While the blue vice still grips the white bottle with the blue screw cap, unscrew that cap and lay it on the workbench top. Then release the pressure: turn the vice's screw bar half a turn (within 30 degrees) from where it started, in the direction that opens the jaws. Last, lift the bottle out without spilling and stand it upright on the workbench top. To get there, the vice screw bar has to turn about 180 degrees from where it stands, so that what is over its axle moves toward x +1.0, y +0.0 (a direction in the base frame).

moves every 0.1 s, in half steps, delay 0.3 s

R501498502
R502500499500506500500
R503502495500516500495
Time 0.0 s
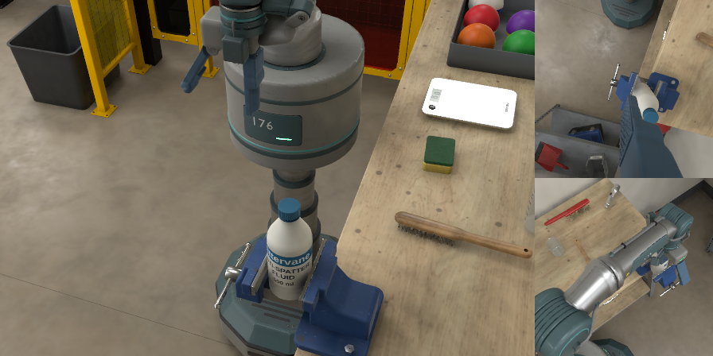C542 R486647454500600500593500464090e500560545

R505506488500536500500
R510512478498560501495
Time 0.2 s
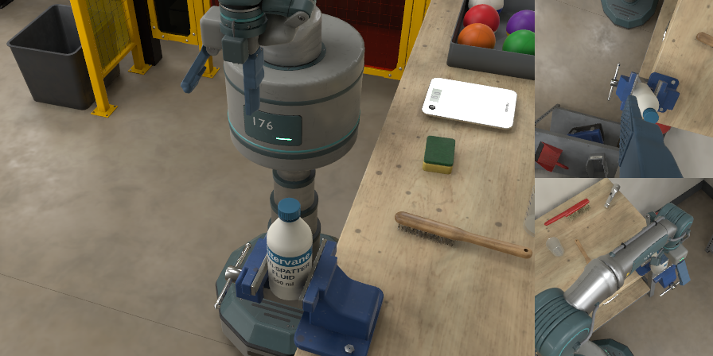C542 R486647454500600500593500463090e500560545

R514516469498578501500
R514520464498588499495
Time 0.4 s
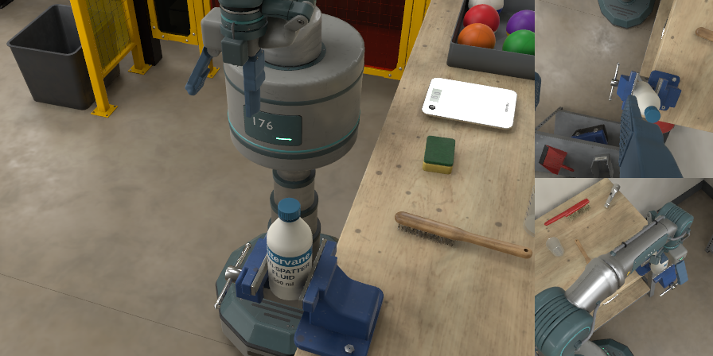C542 R487648453500600500588500453085e500561543

R514522462498594499500
R514524462498596499496
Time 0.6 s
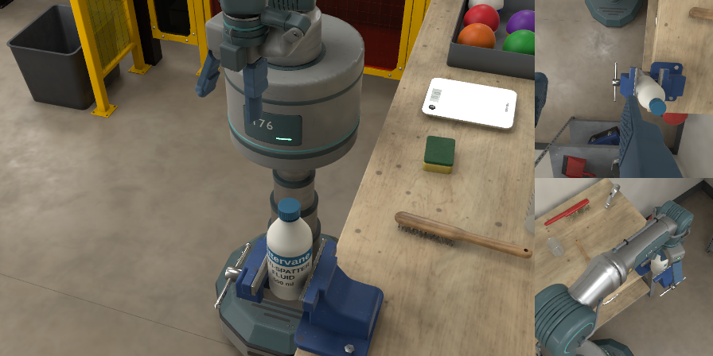C542 R488650449499600500573500431080e501562540

R516522464498596499500
R514524464498594499495
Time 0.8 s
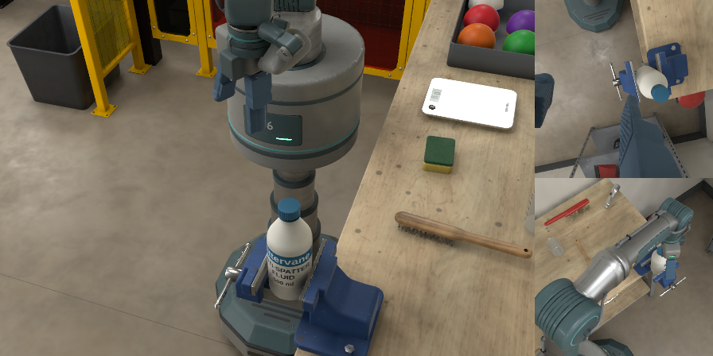C542 R489653445500600500546500411075e501564537

R513526467498594499500
R513526467498596499495
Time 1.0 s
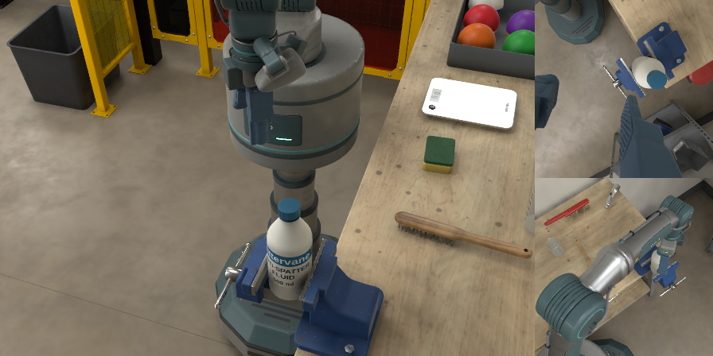C542 R491655441500600499514499401071e501566533

R514528469499596498500
R512530471499594498500
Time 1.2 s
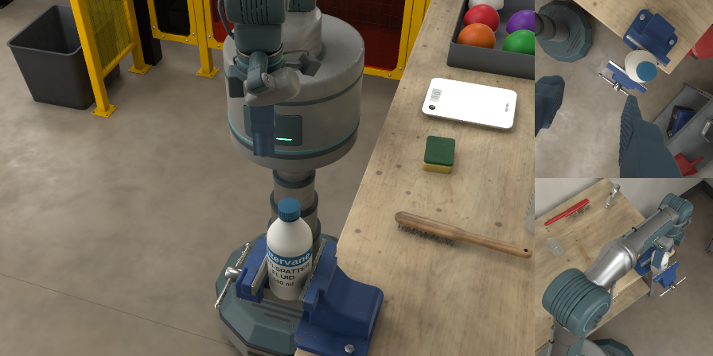C542 R493659436500600499472499404062e501568529

R509532474500590500500
R507532481500584500495
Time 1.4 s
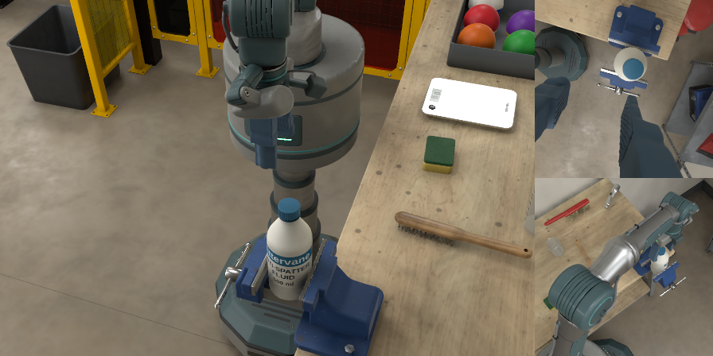C542 R494661433500600499449499414061e501570525

R505526488500568500500
R503516495500546500500
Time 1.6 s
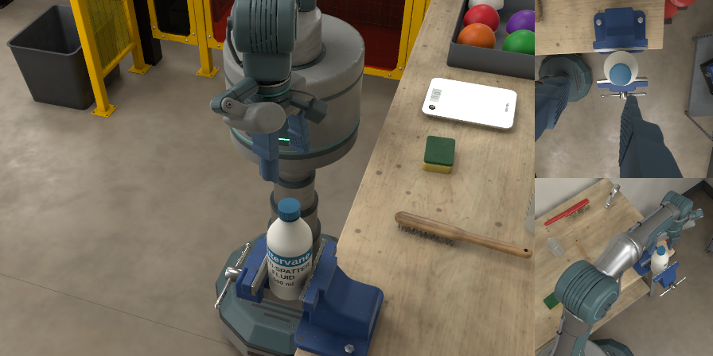C542 R495665430500600499424499435061e502572522

R500508500500524500500
hold
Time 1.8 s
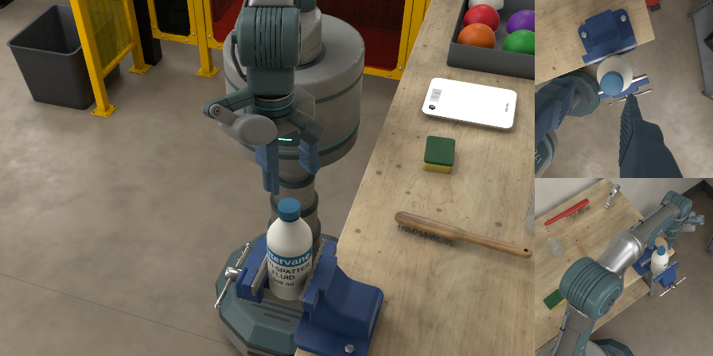C542 R496668428500600500408500461056e502574519

hold
hold
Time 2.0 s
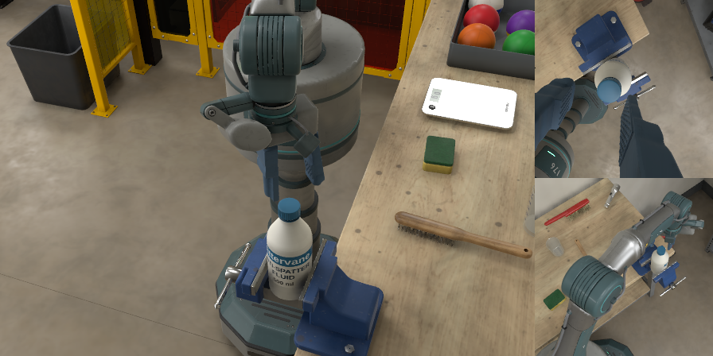C542 R496669428500600500406500466056e502575518

hold
hold
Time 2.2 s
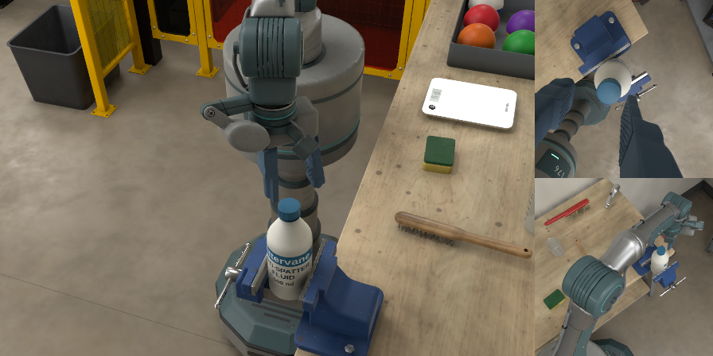C542 R496669428500600500406500467056e502575518

R499496504
R497494505
R497494505
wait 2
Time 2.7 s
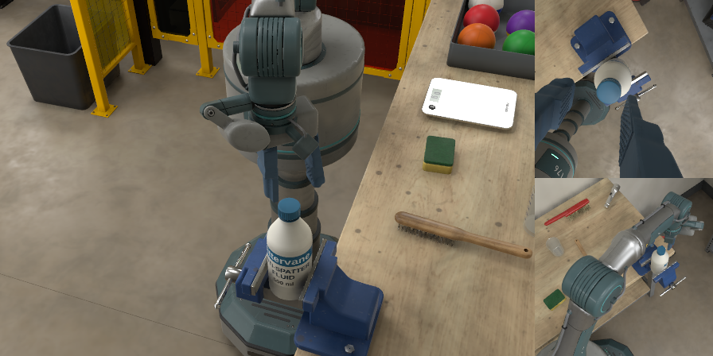C542 R496669428500600500406500467056e502575519

R499504504
R499512504
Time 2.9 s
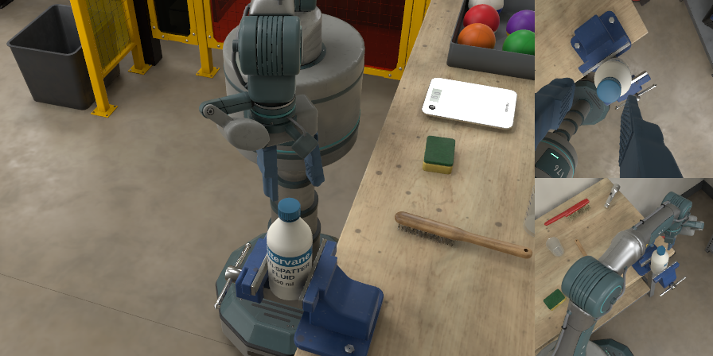C542 R496669428500600500406500467056e502574519

R499524502
R499534502500500500496
R501542504
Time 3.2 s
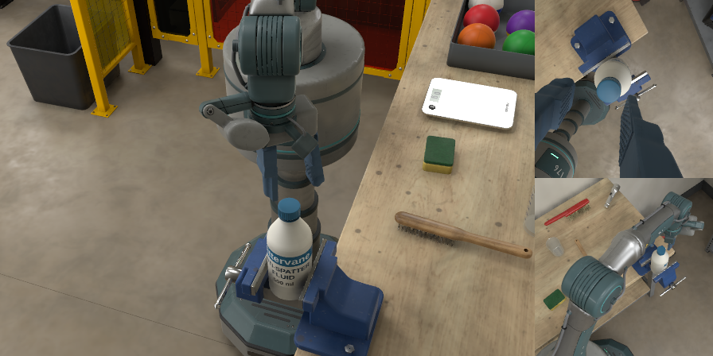C542 R496670428500600500406500467056e502575518

R501540504
R501530504
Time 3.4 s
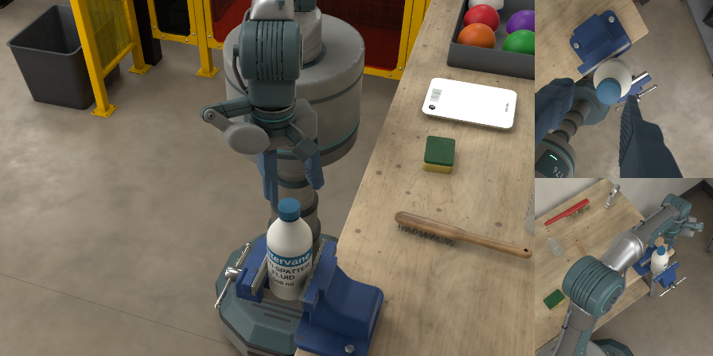C542 R496673428500600500406500467056e502576517

R501516504499500498460
R502506506499500498460
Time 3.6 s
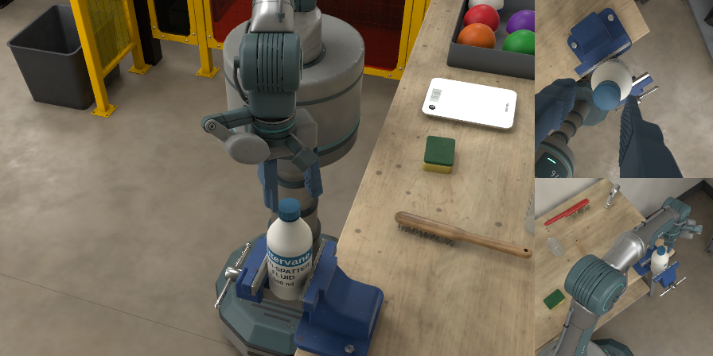C542 R496677428500600500406500467052e502577516

R504500505500500500462
hold
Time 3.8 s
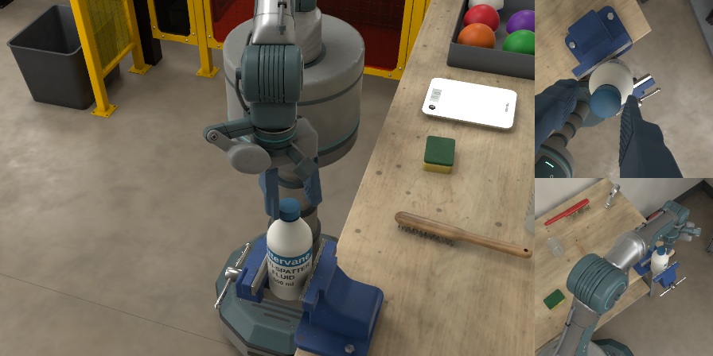C542 R496681428500600500406500467047e502577515

hold
hold
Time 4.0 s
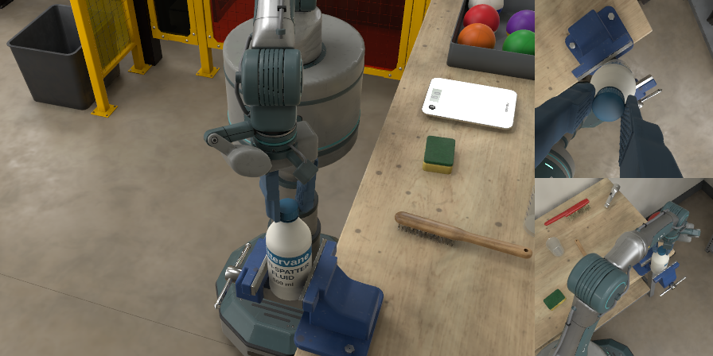C542 R496681428500600500406500467034e502577515

R507498502501500502500
R513498500504500505500
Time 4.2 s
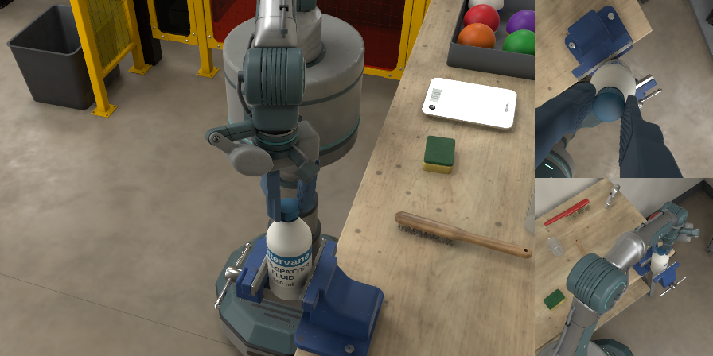C542 R497681428499600500406499467034e502577515

R518496497505500509500
R520496496505498509500
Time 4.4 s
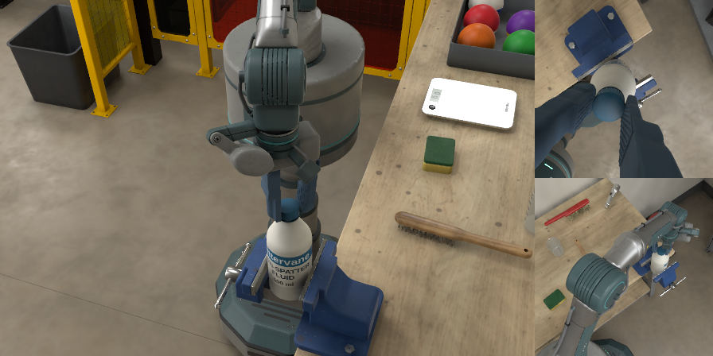C542 R497681428499600500406499467034e503577515

R517498495504482505500
R513500496504464499500
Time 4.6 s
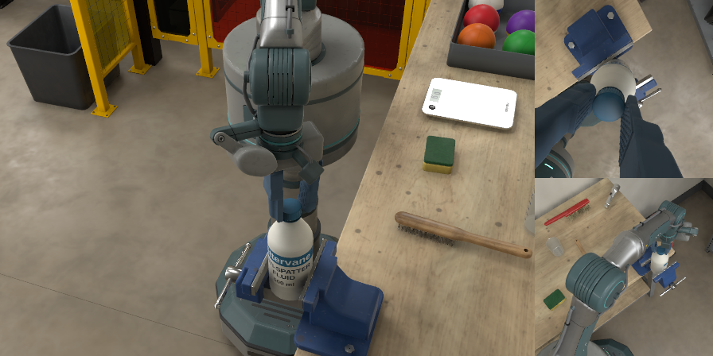C542 R498681428495600502406496467034e504578514

R511500495503452495500
R511500495503444495500
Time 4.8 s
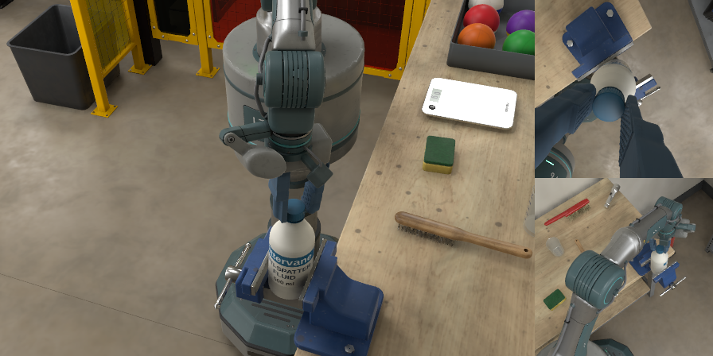C542 R499680427492600503406493465034e506579513

R513500494505440494500
R513500496505434496500
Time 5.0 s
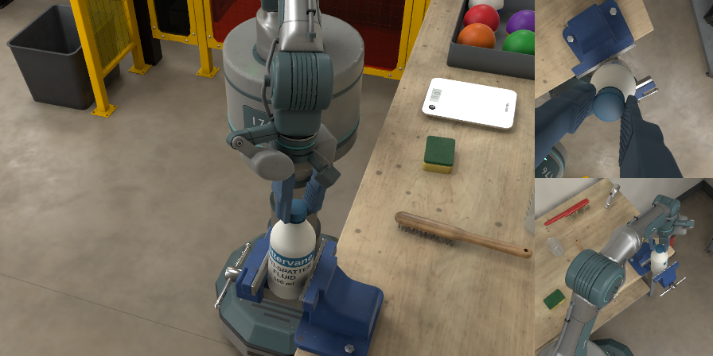C542 R500680427491600503414494449034e506579513

R517500495505426496500
R518500497507416496500
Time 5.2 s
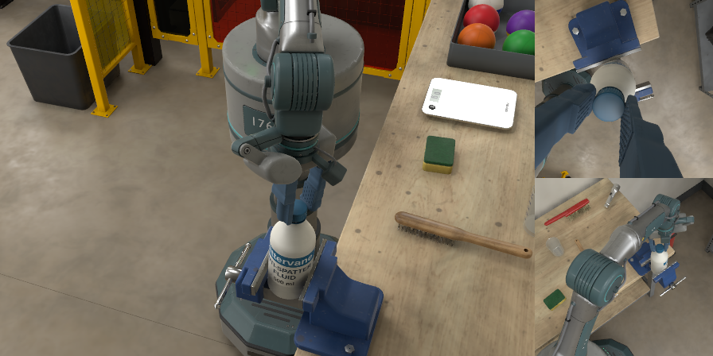C542 R500680426492600503423495436034e506580512

R518502499508404493500
R517506501508394491500
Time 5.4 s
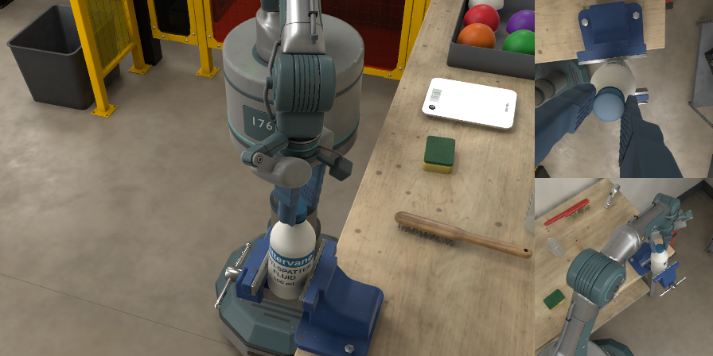C542 R501680425491600502440497420034e507580512

R512510507505388490500
R506512513503386489500
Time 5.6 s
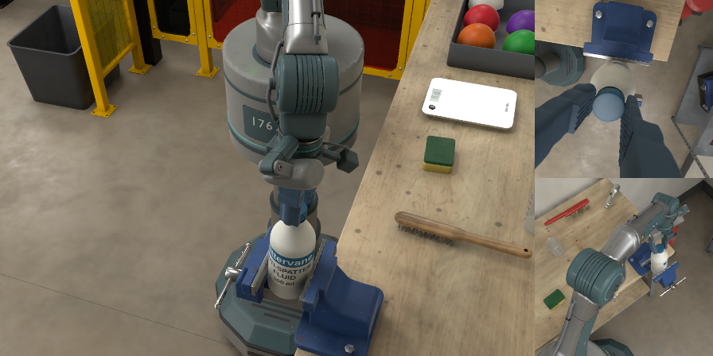C542 R502680425492600502467499405034e507580512

R499512517501386489500
R497512520501386489500
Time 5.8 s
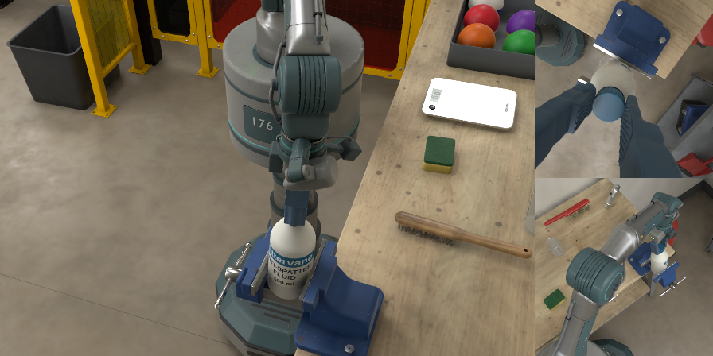C542 R504680425493600502505502400034e507580512

R501512518500386494500
R504512520502386499500
